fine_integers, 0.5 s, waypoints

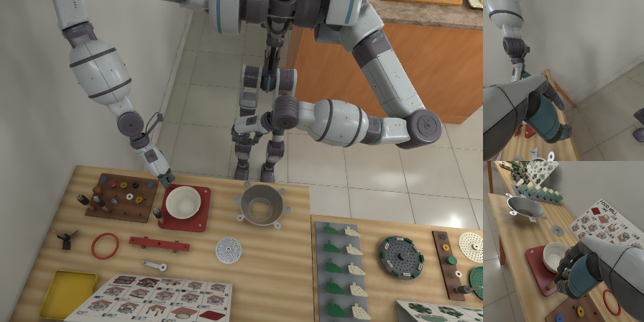R 533 -370 133, -3 1 -100, 80 60 -1, 16, tips 21 40 153, 34 77 155, 9 76 154. L 377 -80 198, -1 -3 -100, 3 100 -3, 23, tips 21 -28 153, 22 -88 154, 9 -54 93. Base. Camera 996 -63 1113, -50 -2 -87, -10 99 3
53260,-36973,13284,-13919,-27850,6,1614,2082,3981,15277,3425,7663,15470,882,7607,15360,37742,-7965,19756,-450,-31321,432,2310,2147,-2787,15302,2215,-8845,15424,860,-5428,9291,0,0,0

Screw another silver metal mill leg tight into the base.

53234,-36970,13191,-26819,-16114,103,133,2272,4916,15004,3314,7144,15276,884,7316,15259,37817,-7969,19729,-449,-31319,422,2325,2126,-2759,15305,2182,-8853,15418,853,-5422,9262,1,15,2
